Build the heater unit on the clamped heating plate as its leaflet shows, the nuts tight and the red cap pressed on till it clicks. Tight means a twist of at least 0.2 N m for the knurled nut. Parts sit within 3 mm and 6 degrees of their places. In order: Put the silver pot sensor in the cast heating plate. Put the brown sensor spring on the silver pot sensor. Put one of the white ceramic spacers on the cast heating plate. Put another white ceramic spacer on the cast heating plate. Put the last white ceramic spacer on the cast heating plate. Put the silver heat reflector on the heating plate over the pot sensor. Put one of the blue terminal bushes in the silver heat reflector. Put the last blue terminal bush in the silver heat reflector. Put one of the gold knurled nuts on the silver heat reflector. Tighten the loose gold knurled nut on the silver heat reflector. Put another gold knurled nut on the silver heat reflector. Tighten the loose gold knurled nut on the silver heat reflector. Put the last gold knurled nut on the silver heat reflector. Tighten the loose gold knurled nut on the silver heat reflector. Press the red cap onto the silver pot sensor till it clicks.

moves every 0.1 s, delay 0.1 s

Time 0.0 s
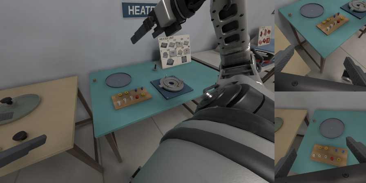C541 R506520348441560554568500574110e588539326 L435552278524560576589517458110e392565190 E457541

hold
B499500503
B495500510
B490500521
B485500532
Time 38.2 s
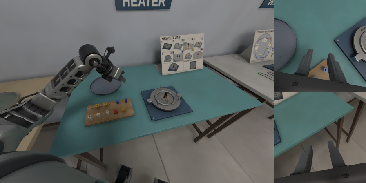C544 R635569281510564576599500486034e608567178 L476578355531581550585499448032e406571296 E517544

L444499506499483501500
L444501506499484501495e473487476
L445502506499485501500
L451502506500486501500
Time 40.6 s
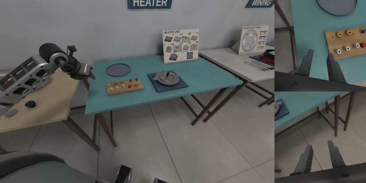C544 R635568281511564576599500486034e608567179 L434578359507582557599500487030e386560278 E517544

B507500493
B523500480
R501501501 B537499466
L501501502 B548498456
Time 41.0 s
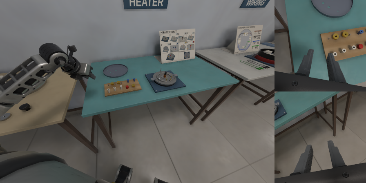C544 R635568281511564576599500486034e608567178 L434578359507582557599500487030e385560275 E517544

R501501500 B553497451
L501500501 B552498451
B545498458
B533499469
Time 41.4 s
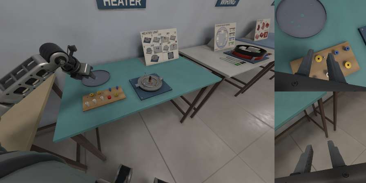C544 R635569280511564576599500486034e608567177 L434578359507582557599500487030e384560273 E517544

B517499484
R499499500 L499499497 B504500499
B501500512
B504500524
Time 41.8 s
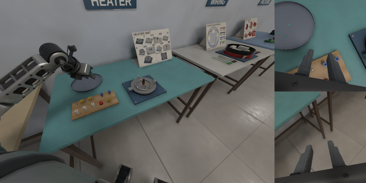C544 R635569281510564576599500486034e608567178 L434578359507582557599500488030e386560279 E517544

L499501502 B508500536
R500500501 B512501547
R499500501 B514501555
L499501500 B516501563
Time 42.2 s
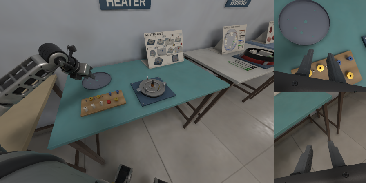C544 R635568281511564576599500486034e607567175 L434578359507582557599500487030e387560279 E517544

R500500501 B517501570
B518501574
B519501577
B519501578
